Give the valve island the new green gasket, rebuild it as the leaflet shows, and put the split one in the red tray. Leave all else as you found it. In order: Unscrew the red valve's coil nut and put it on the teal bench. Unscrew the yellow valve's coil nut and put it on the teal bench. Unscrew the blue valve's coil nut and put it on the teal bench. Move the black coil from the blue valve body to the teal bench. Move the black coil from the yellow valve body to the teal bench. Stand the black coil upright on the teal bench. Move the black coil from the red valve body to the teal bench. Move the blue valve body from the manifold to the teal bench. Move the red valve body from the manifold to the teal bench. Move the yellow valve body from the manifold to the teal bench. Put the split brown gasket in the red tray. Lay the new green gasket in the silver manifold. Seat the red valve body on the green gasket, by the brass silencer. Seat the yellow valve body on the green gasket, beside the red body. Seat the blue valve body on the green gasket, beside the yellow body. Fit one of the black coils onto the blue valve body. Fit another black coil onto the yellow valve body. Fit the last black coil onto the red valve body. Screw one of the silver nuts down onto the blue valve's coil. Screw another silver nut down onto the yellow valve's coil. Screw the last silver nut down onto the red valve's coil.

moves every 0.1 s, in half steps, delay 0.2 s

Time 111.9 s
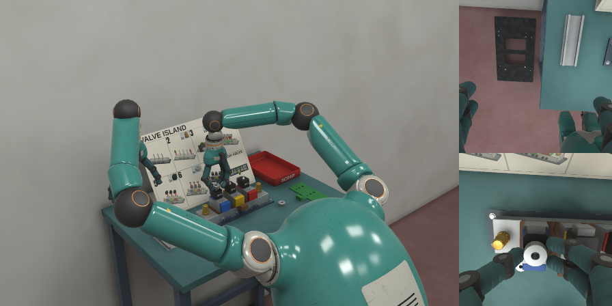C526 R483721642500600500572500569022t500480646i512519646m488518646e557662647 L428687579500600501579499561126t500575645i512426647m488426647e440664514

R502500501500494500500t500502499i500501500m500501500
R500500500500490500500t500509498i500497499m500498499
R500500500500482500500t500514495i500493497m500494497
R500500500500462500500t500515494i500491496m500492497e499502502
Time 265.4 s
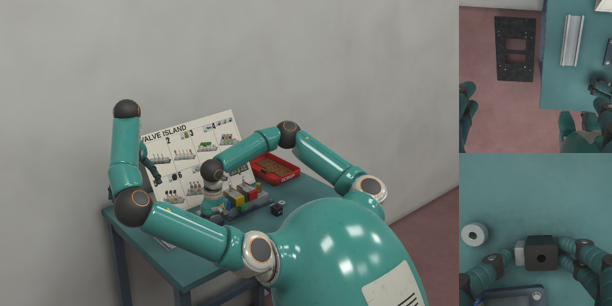C526 R482747604500600500417500445046t500468646i512531647m488530647e543678645 L428687579500600501579499561126t500575645i512426647m488426647e440664514

Rt500504499i500498500m500496499
Rt500510497i500493499m500492498
Rt500516495i500489497m500488496
Rt500517495i500488497m500487496
Rt500517495i500487497m500486496
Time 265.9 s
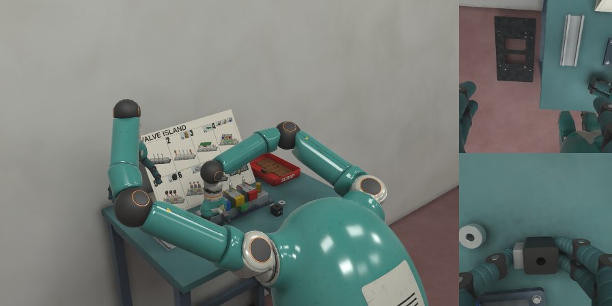C526 R482748604500600500417500445041t500471646i512529647m488528647e543678645 L428687579500600501579499561126t500575645i512426647m488426647e440664514

hold
hold
R500488500e501490496
R500472500e505480494
R502454501
